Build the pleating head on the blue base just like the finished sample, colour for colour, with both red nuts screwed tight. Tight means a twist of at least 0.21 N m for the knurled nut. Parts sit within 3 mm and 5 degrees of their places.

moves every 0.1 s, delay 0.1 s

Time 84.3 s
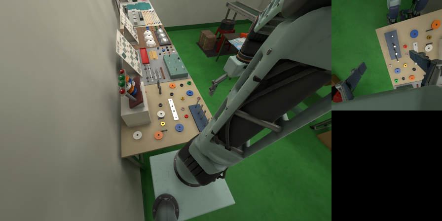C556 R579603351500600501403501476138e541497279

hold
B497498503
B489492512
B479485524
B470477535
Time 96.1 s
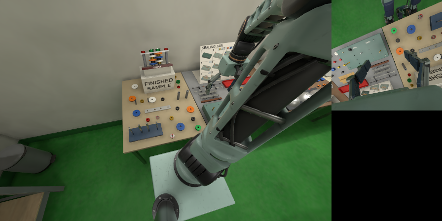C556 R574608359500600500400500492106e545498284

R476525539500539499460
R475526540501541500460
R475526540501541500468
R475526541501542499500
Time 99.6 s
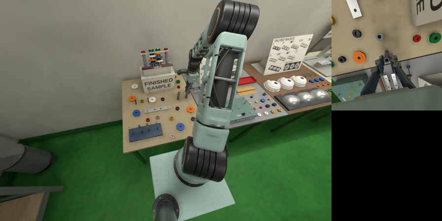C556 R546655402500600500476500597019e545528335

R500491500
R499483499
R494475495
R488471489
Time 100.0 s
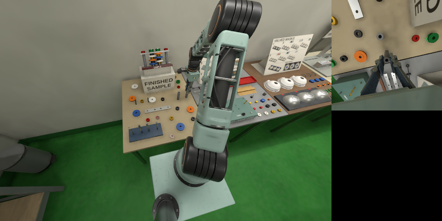C556 R546652402500600500476500597019e545526333

R479473481
R473480476
R471488474
R470491473
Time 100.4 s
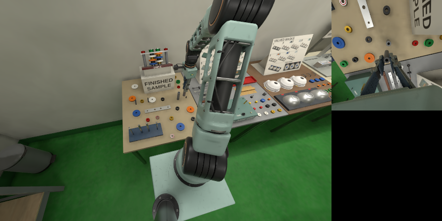C556 R537640395500600501476500597019e540517324

R467492471e489485480
R462491467e488485477
R462490466e486485476
R461490465
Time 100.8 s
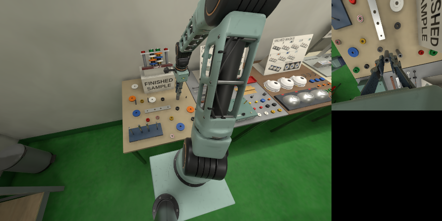C556 R523636381500600500476500597019e534509314

R461490465
R462490466
R461490465
R461491465
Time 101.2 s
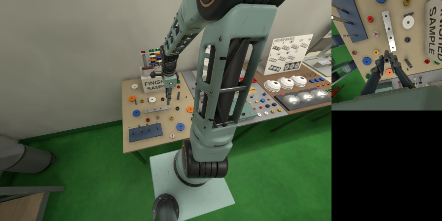C556 R508632367500600500476500597019e528503303

R461491465
R461490465
R461490466
R461490466500500500500
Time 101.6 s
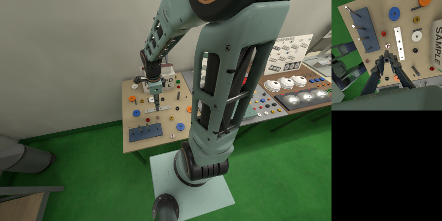C556 R488627350500600500476500597019e524500293

R461490466
R461491465
R463491467
R466492470
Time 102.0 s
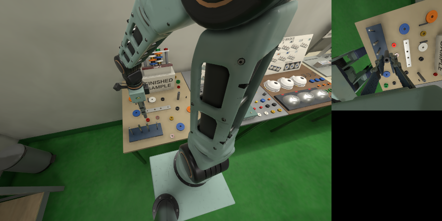C556 R471623334500600501476499597019e521499286

R471495475
R475498479
R484502486
R492505493
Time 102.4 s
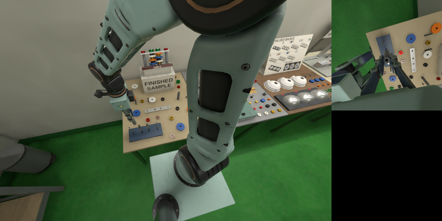C556 R458620322500600500476500597019e518499284

R497504498
hold
hold
hold
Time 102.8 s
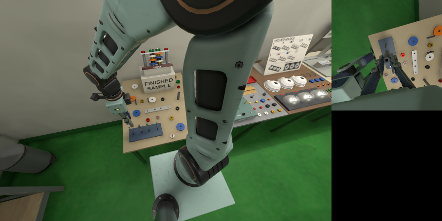C556 R455622320500600500476500597019e517499285

hold
R494501499
R488502498
R487504498
R491505498
